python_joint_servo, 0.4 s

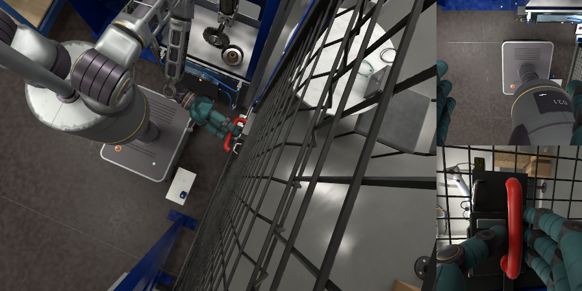R joints 4 95 -30 135 82 -71 -132, 123 -608 418, -19 -97 -14, -4 15 -99, 10, tips 0 -18 231, 37 25 236, 0 20 236, -37 18 235. L joints -76 -8 -60 143 -34 52 130, 355 189 706, 0 0 -100, 0 -100 0, 202, tips 0 120 232, 37 -117 235, 0 -117 235, -37 -117 235. Torso joints 280. Camera -96 -615 1538, 12 4 -99, 39 -92 1
right.servo_j([0.070, 1.650, -0.527, 2.349, 1.431, -1.234, -2.312])
right.gripper.move(0.010)
right.move_thumb(0.000, -0.018, 0.231)
right.move_index(0.037, 0.025, 0.236)
right.move_middle(0.000, 0.020, 0.236)
right.move_ring(-0.037, 0.018, 0.235)
left.servo_j([-1.321, -0.136, -1.047, 2.503, -0.591, 0.905, 2.272])
left.gripper.move(0.202)
left.move_thumb(0.000, 0.120, 0.232)
left.move_index(0.037, -0.117, 0.235)
left.move_middle(0.000, -0.117, 0.235)
left.move_ring(-0.037, -0.117, 0.235)
torso.move(0.280)

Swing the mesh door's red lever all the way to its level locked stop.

right.servo_j([0.073, 1.656, -0.529, 2.351, 1.431, -1.232, -2.313])
right.gripper.move(0.038)
right.move_thumb(0.000, -0.041, 0.233)
right.move_index(0.037, 0.018, 0.229)
right.move_middle(0.000, 0.029, 0.233)
right.move_ring(-0.037, 0.029, 0.235)
left.servo_j([-1.320, -0.137, -1.047, 2.504, -0.592, 0.904, 2.272])
left.move_index(0.037, -0.117, 0.234)
left.move_middle(0.000, -0.117, 0.234)
left.move_ring(-0.037, -0.117, 0.234)
